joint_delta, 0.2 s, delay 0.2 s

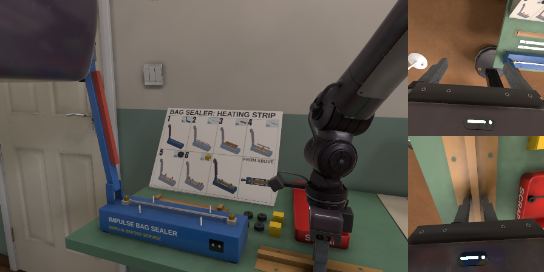R joints 76 74 -120 99 -47 -10 23, 351 -406 18, 0 0 -100, 100 -2 0, 24. L joints 140 43 -132 96 -83 33 132, 494 288 402, 0 0 -100, 0 -100 0, 110. Torso joints 829. Base. Camera -130 -349 341, 92 33 -18, 34 -94 0

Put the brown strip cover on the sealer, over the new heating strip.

R500499500499499501500490 B500500500
